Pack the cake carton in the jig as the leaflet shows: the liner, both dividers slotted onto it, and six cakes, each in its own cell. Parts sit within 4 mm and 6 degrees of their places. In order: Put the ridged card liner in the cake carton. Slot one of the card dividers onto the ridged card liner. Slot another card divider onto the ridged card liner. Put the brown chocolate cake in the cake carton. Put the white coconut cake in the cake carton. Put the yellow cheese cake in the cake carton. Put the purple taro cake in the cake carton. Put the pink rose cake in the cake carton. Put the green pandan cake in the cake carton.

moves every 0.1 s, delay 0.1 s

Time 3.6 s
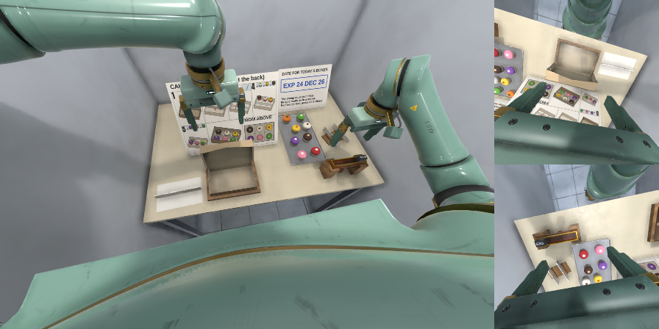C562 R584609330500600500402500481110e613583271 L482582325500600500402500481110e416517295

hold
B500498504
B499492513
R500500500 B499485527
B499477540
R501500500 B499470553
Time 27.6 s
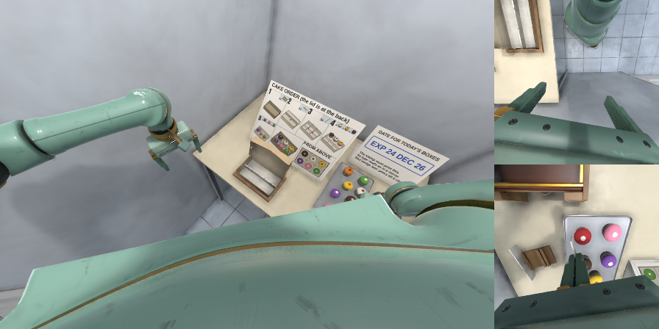C562 R601658286505599509411500546001e634544264 L447621322503600495419499441110e389555279

R449496515503503499500
R448498513503504499500
R447500511504505499500
R447500509504505498500
R447500509503504498500
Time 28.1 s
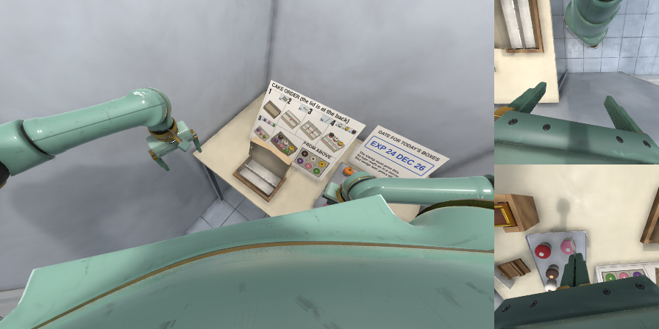C562 R577656293507599513414500551001e629561265 L447621322503600495419499441110e389555279

R446499509503504498500
R447499509503504498500
R447498509503504498500
R446496510503503498500e452540512
R447496512503503498500e448535514
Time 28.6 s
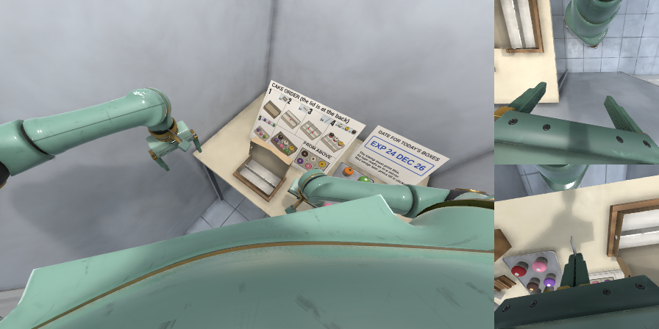C562 R547656298512598517419500558001e605592270 L447621322503600495419499441110e389555279

R448497517503503498500e446529514
R449499521502504498500e445523514
R451499525502504499500
R454501529502503499500
R457503532502502499500
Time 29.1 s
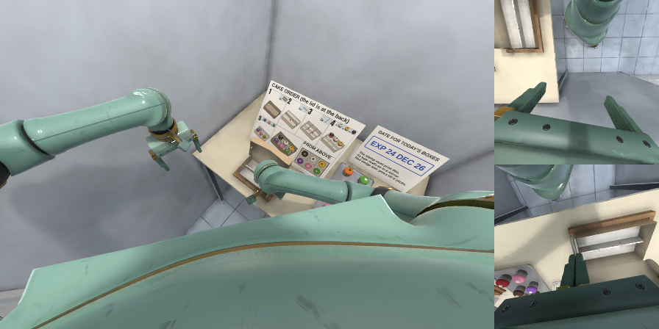C562 R523655308516597520422500563001e583602276 L447621322503600495419499441110e389555279

R459503532
R463503529
R471502523
R482501515
R491500508
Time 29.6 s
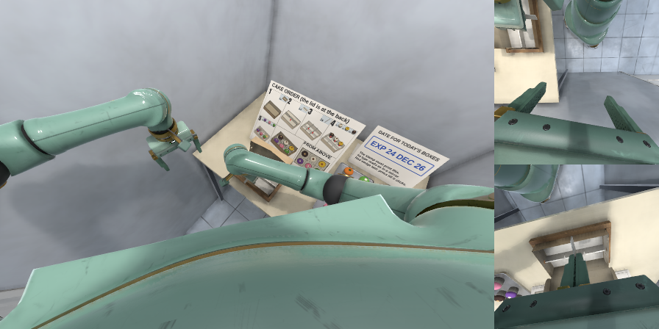C562 R502657324518596521424501564001e558601286 L447621322503600495419499441110e390555279

R497500503
R499500501
hold
R500500500
hold
hold
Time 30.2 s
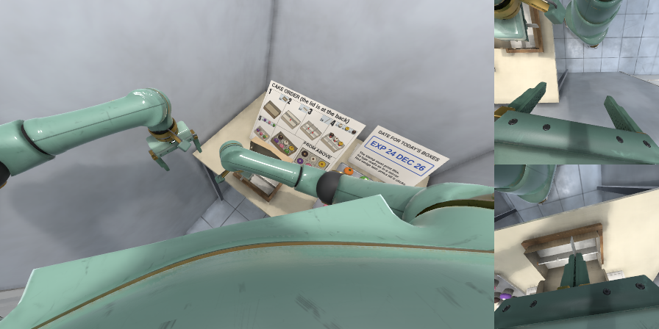C562 R500657325518596521423500564001e557601287 L447621322503600495419499441110e389555279

R507502506e506497506
R513504511
R517509515
R515514514
R510518508499500501500
